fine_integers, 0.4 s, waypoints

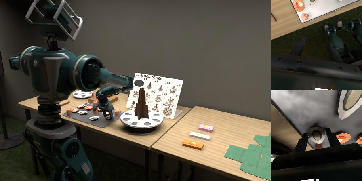R 465 30 774, 31 -2 -95, 5 100 0, 55. L 274 278 1000, 0 0 -100, -50 -87 0, 65. Base. Camera -785 -1084 1543, 78 54 -32, 57 -82 0
46518,3004,77366,771,28250,-139,5534,27434,27795,99952,30359,-8073,-2,6528,0,0,0

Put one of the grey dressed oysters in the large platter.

46526,2990,77362,787,28249,-139,4863,27435,27795,99952,30359,-8072,-2,6528,-9,-11,0
